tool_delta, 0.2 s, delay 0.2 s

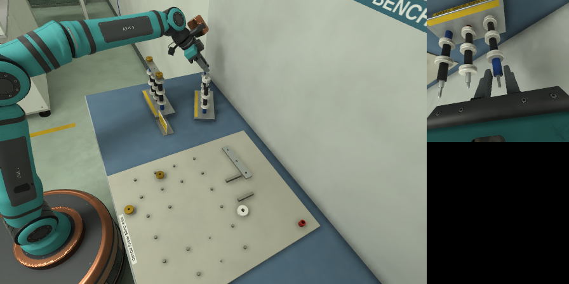R 21 531 882, 63 78 2, -4 1 100, 25. Base. Camera 701, 7 75 65, 100 -10 0

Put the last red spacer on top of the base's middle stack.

R458478464500500500500 B500500500
